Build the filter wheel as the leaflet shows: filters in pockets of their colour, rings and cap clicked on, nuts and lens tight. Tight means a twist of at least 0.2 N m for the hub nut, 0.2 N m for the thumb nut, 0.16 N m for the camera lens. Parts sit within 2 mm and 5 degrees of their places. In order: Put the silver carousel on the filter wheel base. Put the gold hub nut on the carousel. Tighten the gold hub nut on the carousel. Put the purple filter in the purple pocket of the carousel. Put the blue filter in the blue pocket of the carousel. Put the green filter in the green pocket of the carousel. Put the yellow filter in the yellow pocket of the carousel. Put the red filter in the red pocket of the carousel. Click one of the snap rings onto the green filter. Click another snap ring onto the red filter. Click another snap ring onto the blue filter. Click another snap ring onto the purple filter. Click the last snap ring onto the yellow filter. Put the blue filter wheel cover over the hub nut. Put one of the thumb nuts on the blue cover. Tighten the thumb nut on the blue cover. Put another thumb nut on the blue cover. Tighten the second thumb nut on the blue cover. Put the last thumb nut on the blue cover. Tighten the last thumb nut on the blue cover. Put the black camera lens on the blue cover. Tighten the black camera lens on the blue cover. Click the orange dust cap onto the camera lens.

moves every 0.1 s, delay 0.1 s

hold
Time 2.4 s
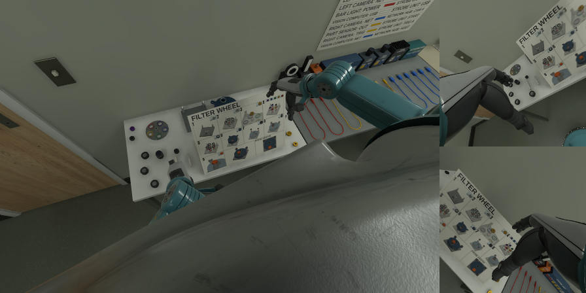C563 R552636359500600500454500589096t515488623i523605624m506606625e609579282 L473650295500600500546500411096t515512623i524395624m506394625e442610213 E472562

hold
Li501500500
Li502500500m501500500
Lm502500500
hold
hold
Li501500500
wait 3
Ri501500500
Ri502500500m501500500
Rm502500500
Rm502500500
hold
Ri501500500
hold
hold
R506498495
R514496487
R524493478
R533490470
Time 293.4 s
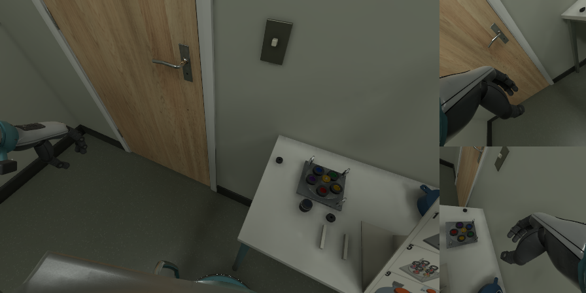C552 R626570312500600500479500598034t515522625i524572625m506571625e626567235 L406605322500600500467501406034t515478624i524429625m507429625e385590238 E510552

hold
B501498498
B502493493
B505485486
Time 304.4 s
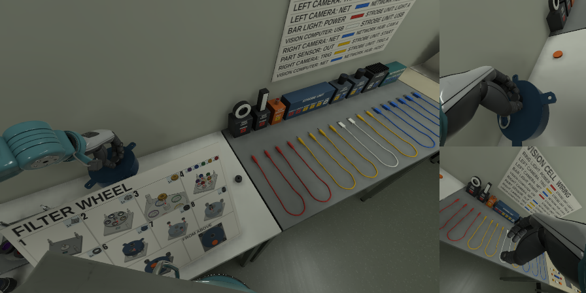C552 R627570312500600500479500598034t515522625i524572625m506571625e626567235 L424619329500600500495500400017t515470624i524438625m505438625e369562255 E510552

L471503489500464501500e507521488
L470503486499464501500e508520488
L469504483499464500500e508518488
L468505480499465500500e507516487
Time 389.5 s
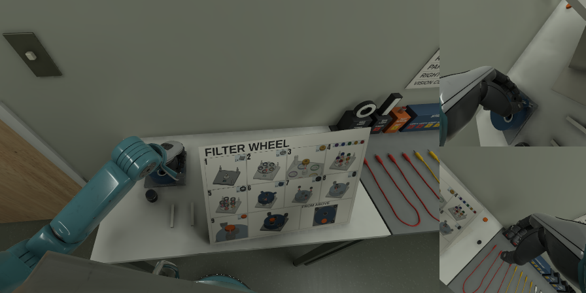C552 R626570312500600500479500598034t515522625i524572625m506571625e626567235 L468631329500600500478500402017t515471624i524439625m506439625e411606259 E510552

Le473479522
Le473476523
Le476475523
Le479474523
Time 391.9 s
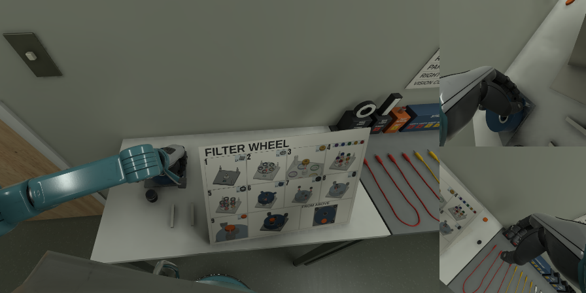C552 R626570312500600500479500598034t515522625i524572625m506571625e626567235 L468636330500600500478501402017t515471624i523439625m506439625e394586278 E510552

L500505500
L500504500
L500503499
hold
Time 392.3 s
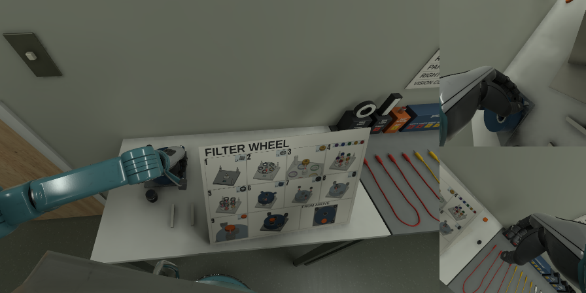C552 R626570312500600500479500598034t515522625i524572625m506571625e626567235 L468638330500600501478501402017t514471624i523439625m506439625e395587277 E510552

hold
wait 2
L501500499499513500500e491488504
L501500499499529500500
L500500499500542500500
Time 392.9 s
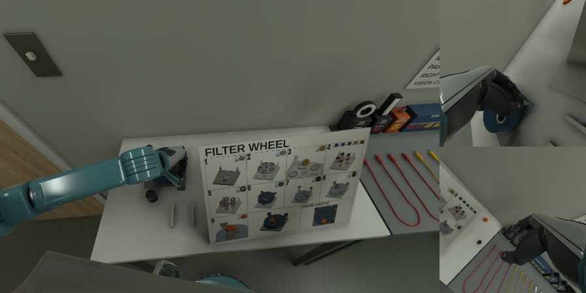C552 R626570312500600500479500598034t515522625i524572625m506571625e626567235 L468638330500600500472500404017t514471624i523439625m506438625e393585278 E510552

L500501498500549500500e483465514
L500500499499547500500
L499500499499542499500
L499500500500539499500
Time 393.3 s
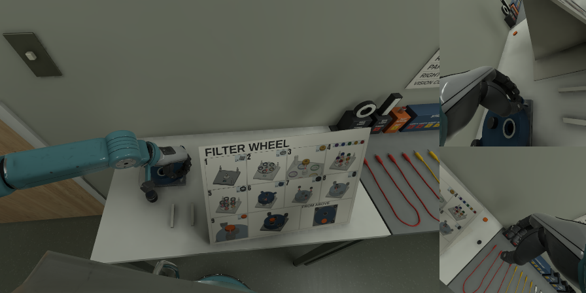C552 R626570312500600500480500598034t515522625i524572625m506571625e626567235 L468638329499600500419499442017t514471624i523439625m506438625e387571283 E510552

L499500500500539500500
L500500500500540500500
L500500500500543500500
L500500500500549500500
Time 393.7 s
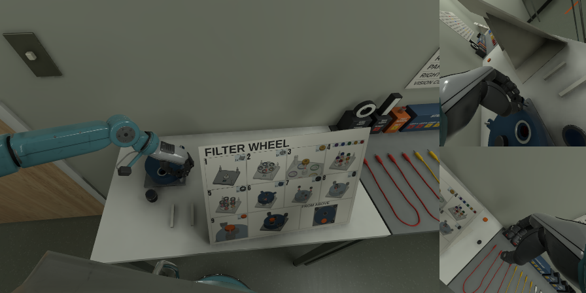C552 R626570312500600500480500598034t515522625i524572625m506571625e626567235 L468638330500600500400500495017t514471624i523439625m506439625e390568290 E510552

L500500500500554500500
L500500500500556500500
L500500500500557501500e547498529
L500500500500557501500
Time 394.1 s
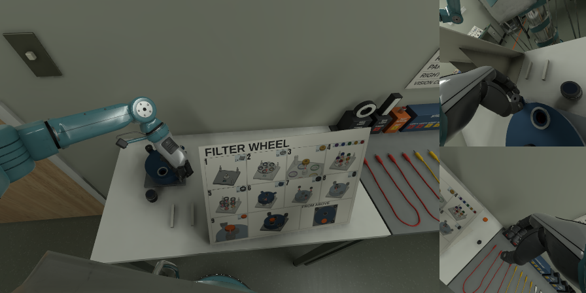C552 R626570312500600500480500598034t515522625i524572625m506571625e626567235 L468638329501600501424500566017t515471624i523439625m506439625e404571300 E510552

L500500501500557501500e547492523
L500500501500557501500
L500500501501557501500
L501500501501557501500e530492509
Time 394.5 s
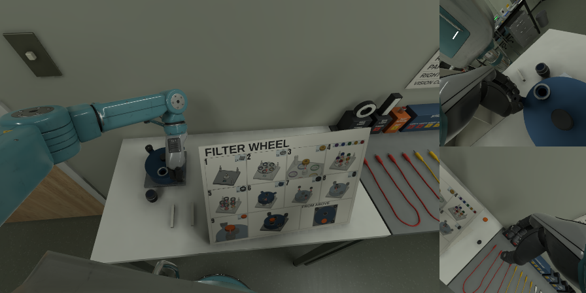C552 R626570312500600500480500598034t515522625i524572625m506571625e626567235 L468638329501600499498501600017t515471624i523439625m506439625e423568309 E510552

L501500501501557501500e523486509
L501500501501557501500e517482509
L501499501501550501500e512478509
L501499501500529501500
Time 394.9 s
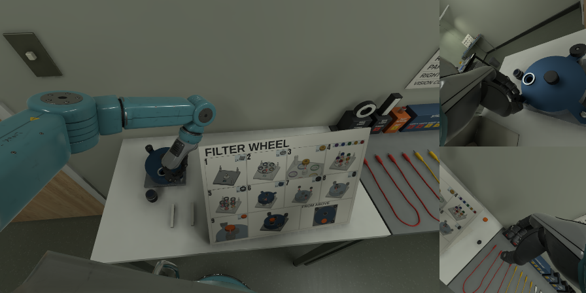C552 R626570312500600500479500598034t515522625i524572625m506571625e626567235 L468638330501600500573500569017t515471624i523439625m506439625e433563313 E510552

L501500501500510500500
hold
hold
hold
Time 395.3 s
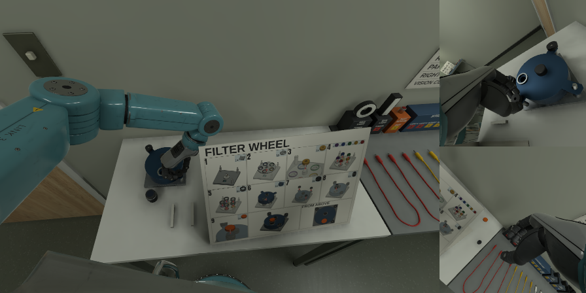C552 R627570312500600500479500598034t515522625i524572625m506571625e626567235 L468638330500600499588500548017t515471624i523439625m506439625e435559314 E510552

L501499500501499500500t499491498i500503499m500506498
L502499500501496500500t500498500i500501500m500502500
L502499500501488500500t500501500i500499500m500499500
L502500500500479500500t500502500i499499500
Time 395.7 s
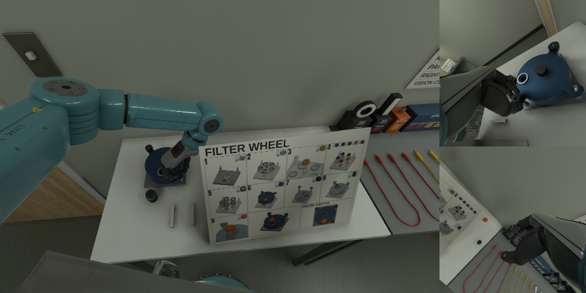C552 R627570312500600500479500598034t515522625i524572625m506571625e626567235 L468637330500600500585500552019t515471624i524438626m506438626e435559314 E510552

L501500500500464500500t500502500i499498500m500499499e496504498
L501500500500451500500t500503500i500498500m500498499
L500500500500445499500i500497499m500497499
L499501500500444499500
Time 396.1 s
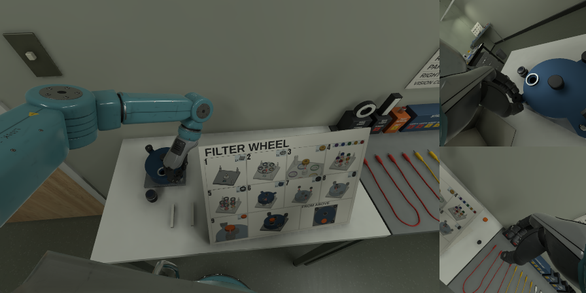C552 R626570312500600500479500598034t515522625i524572625m506571625e626567235 L468637330500600500543500590024t515474624i524435626m506435625e433561313 E510552

L499500500500444500500m500499500e466504491
L499500500500444500500i500498500m500499500
L499500500500444500500m500499500
L499501499500443500500e452500480
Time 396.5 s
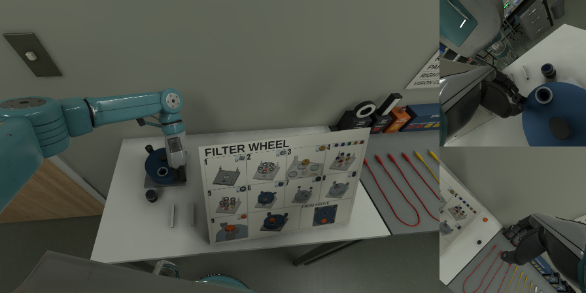C552 R626570312500600500479500598034t515522625i524572625m506571625e626567235 L468638330500600500461500592027t515475624i524433625m506433625e419564309 E510552

L499500500500444499500
L500500500500445499500
L500500499501448499500e462492476
L499500498501452500500
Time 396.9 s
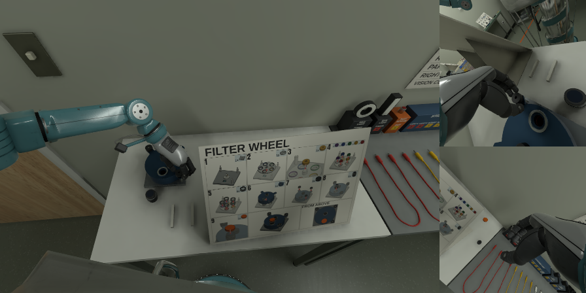C552 R627570312500600500479500598034t515522625i524572625m506571625e626567235 L468638330499600500406499534028t515475624i524432625m506432625e399563300 E510552

L499500499501457500500
L501500499500463499500
L502500498500466498500e487505485
L501500497500465499500e489519479
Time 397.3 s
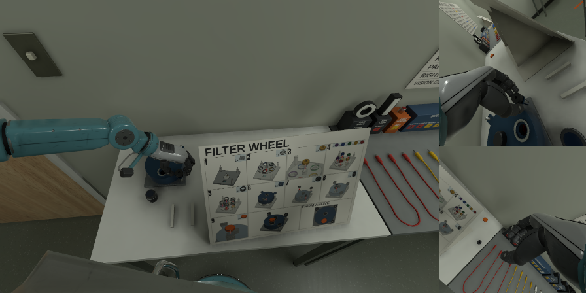C552 R627570312500600500479500598034t515522625i524572625m506571625e626567235 L468638330499600500403499474028t515475624i524432625m506432625e389559293 E510552

L501500498500462500500e493530475
L501500500500460500500e500538474
L500500501501455500500
L499500502501448501500e518541484
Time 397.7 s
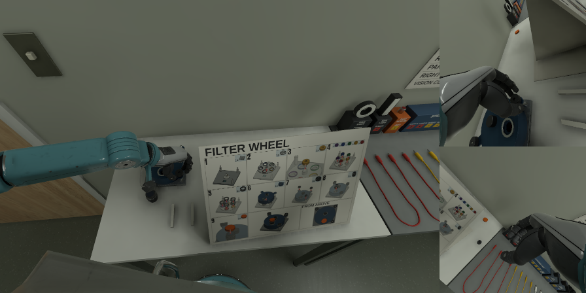C552 R627570312500600500479500598034t515522625i524572625m506571625e626567235 L468638329500600499432499427028t515475624i524432625m506432625e387571284 E510552

L500499502501456500500
L500500500501477500500
hold
hold
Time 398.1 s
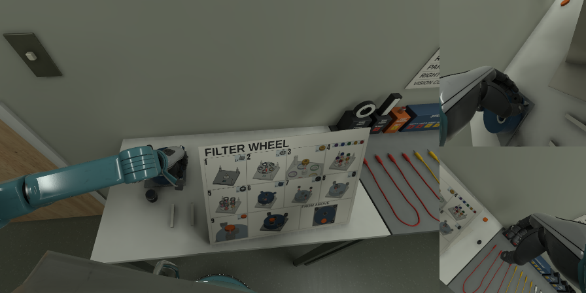C552 R627570312500600500479500598034t515522625i524572625m506571625e626567235 L468637330501600500475500403028t515475624i524432625m506432625e393583279 E510552

hold
hold
L500500500500504500500t500494500i500505500m500505500
L500500500500509500500t500490500i500510500m500510500
L499501500500516500500t501496499i500501500m500501500
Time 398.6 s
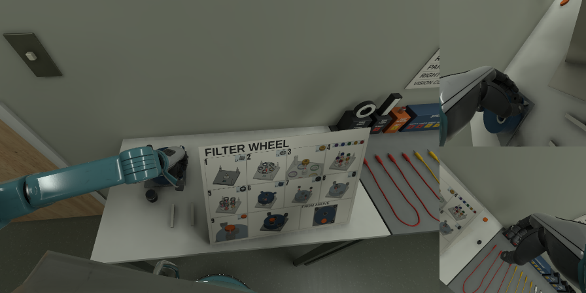C552 R626570312500600500479500598034t515522625i524572625m506571625e626567235 L468638330500600500473500404026t515474624i524432625m506433625e392583279 E510552

L500501500500525500500t501493498i500501499m500501499
L500501499499537500500t501489496i499501498m500502497
L500501499499545500500t500490497i499503499m500504498e488468515
L500500500499545500500i499504499m500505498
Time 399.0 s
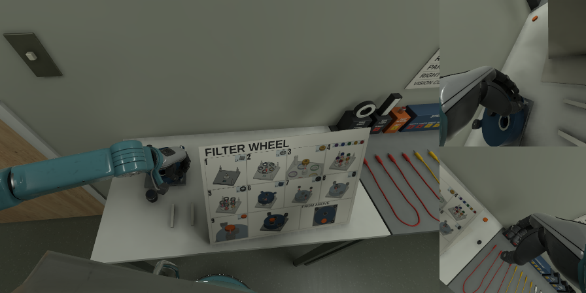C552 R627570312500600500479500598034t515522625i524572625m506571625e626567235 L468638329499600500440500420019t516469624i524436625m506435625e388576281 E510552

L500499501500541499500
L500499501500539499500t499492498
L500500501500539500500t499491498
L501500501500540500500
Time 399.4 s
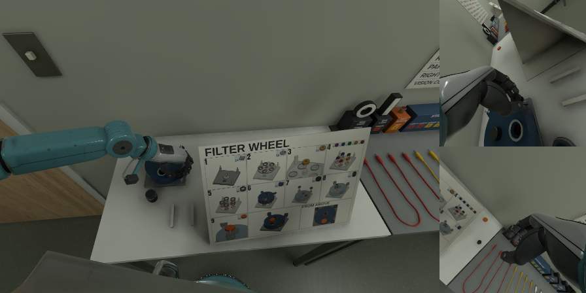C552 R626570312500600500480500598034t515522625i524572625m506571625e626567235 L468638329500600500404500470018t516469624i523436625m506436624e387566288 E510552

L501499501500543500500
L501499501499549500500
L502499501499554500500
L502499500499556500500e545502529
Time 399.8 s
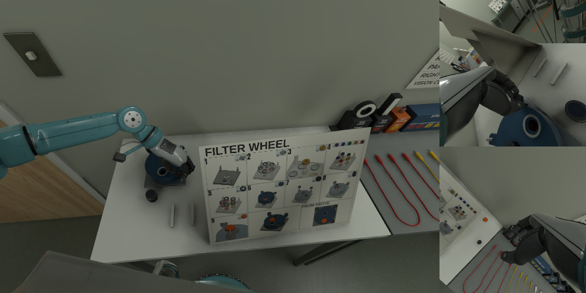C552 R627570312500600500480500598034t515522625i524572625m506571625e626567235 L468638330500600501406500533018t516469624i523436625m506436624e396568295 E510552

L502499500500556500500
L502499500500556500500
L502499499500557501500t497491497e546493521
L502499499500557502500
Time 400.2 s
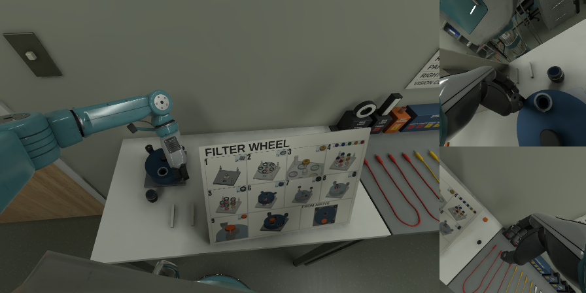C552 R627570312500600500480500598034t515522625i524572625m506571625e626567235 L468638330501600500459500591018t516469624i523436625m506436624e415569306 E510552

L502499499500556502500
L502499499500556501500e530492509
L501499499500556501500
L502499499500556501500e516485507
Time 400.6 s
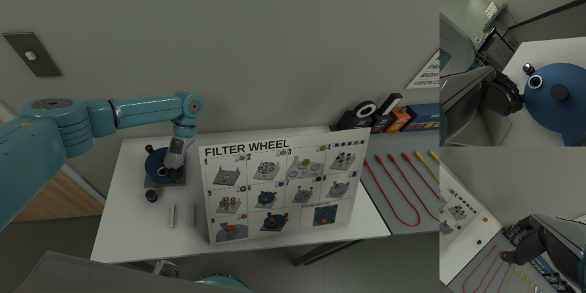C552 R626570312500600500480500598034t515522625i524572625m506571625e626567235 L468638330501600500539499592018t516469624i523436625m506436624e430565311 E510552

L501499498500550501500
L501499498500529501500e505490504
L501499498500510501500
hold
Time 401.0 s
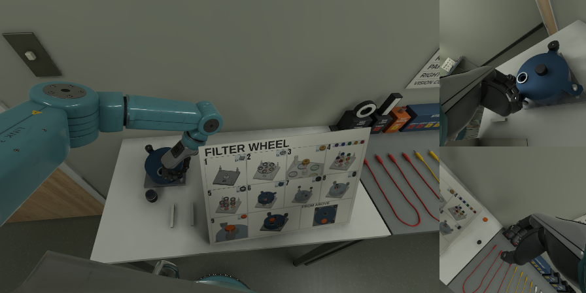C552 R626570312500600500479500598034t515522625i524572625m506571625e626567235 L468638330501600500587499549018t515469624i523436625m506436624e434560313 E510552

hold
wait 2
L500499499500499501500t499495499i500502500m500503500
L500499499500496501500t500499500i500501500m500501500
L500499498500488500500t500501500i500499500m500499500
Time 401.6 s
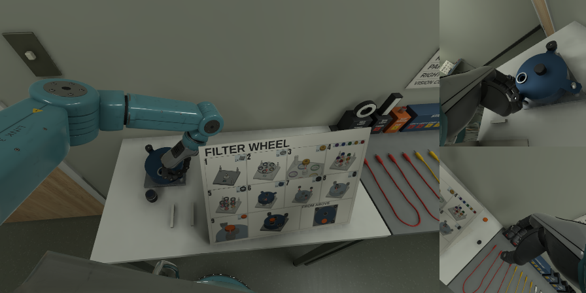C552 R626570312500600500479500598034t515522625i524572625m506571625e626567235 L468638330500600500588500548018t515469624i523436625m506436625e434560314 E510552

L500499499500479500500t500501500i500498500m500498500
L500500500501464500500t500501500i500498500m500498500
L500500500501451500500
L500500500500445500500i500499500e482506495
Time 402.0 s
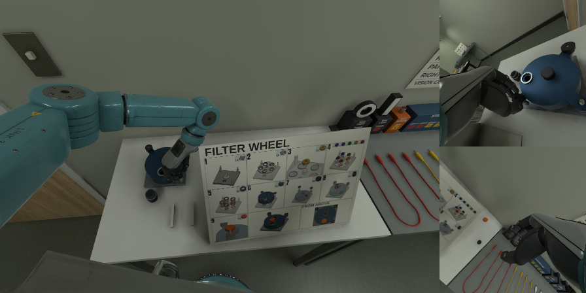C552 R626570312500600500480500598034t515522625i524572625m506571625e626567235 L468637330500600500568500574022t515471624i524434625m506434625e433562313 E510552

L499501500499444500500
L499500500500444500500i500501500
L499500500500444500500e459504487
L499500500500444499500t500500499
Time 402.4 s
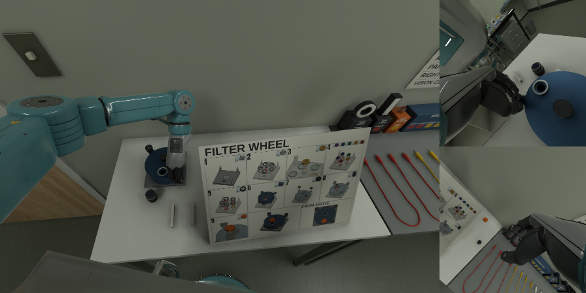C552 R626570312500600500479500598034t515522625i524572625m506571625e626567235 L468638330500600500492500600023t515472624i524433625m506434625e423565310 E510552

L499500499500444499500
L499500499500444499500e452497475
L500500499500444500500
L500500499500448500500
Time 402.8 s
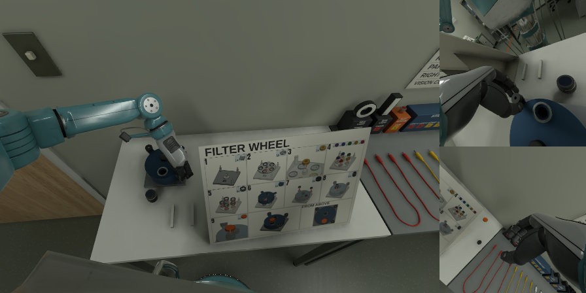C552 R627570312500600500479500598034t515522625i524572625m506571625e626567235 L468638330499600500420500561023t515472623i524435625m506434625e403565302 E510552

L500501499501451499500
L500501499501456499500
L500500498501461499500
L501499498501464499500e487506483
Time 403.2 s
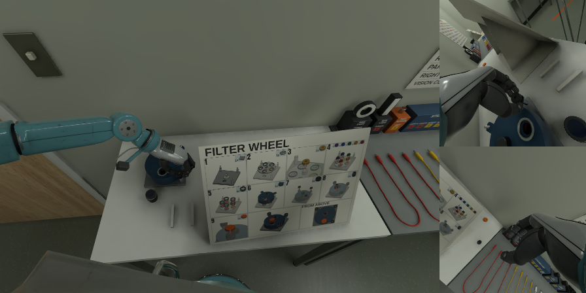C552 R627570312500600500479500598034t515522625i524572625m506571625e626567235 L468638330499600500400499492023t515472623i524435625m506434625e390562293 E510552

L502500498500463499500e491522478
L501500499500459500500e497534474
L501500500501456500500t500501501e504541473
L500499501501451500500i500499500
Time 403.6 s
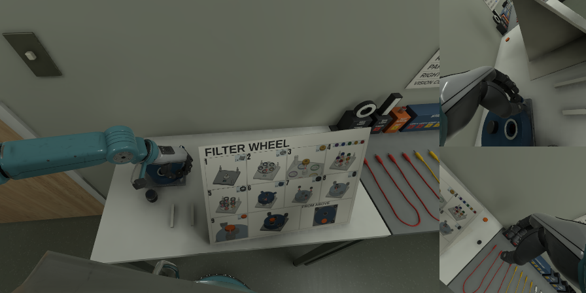C552 R626570312500600500479500598034t515522625i524572625m506571625e626567235 L468638329500600499420499440023t515472623i524435625m506434625e386570284 E510552

L500499501501448500500
L500499501501464500500m500499500
L500500500501485500500t500501500i500499500
Li500499500
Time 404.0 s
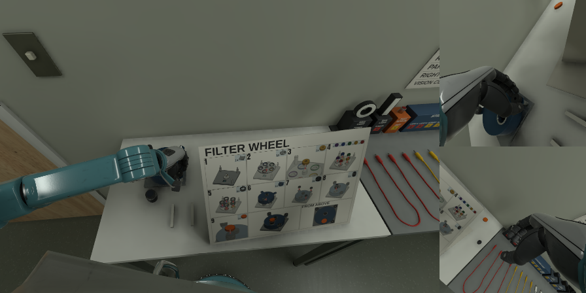C552 R626570312500600500479500598034t515522625i524572625m506571625e626567235 L468637330501600500472500404024t515473624i524434625m506433625e392584278 E510552

hold
Li500499500
hold
L500500500499501500500t500497500i500502500m500503500
L500500500499504500500t500495500i500508500m500505500
